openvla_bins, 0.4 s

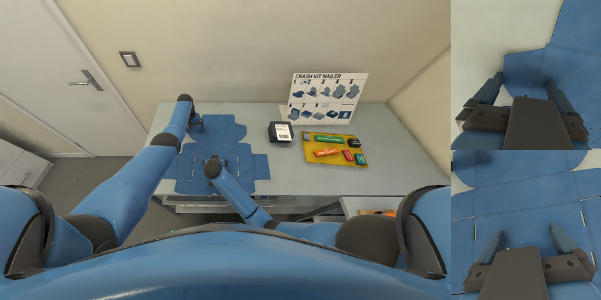R -52 59 820, -1 -9 100, 100 -2 1, 94. L -189 -125 940, 5 53 85, 100 -3 -4, 94. Base. Head 0 58. Camera 747, 0 -53 -85

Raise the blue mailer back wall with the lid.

128 128 128 128 128 128 255 131 122 118 128 128 128 255 128 128 128 128 128
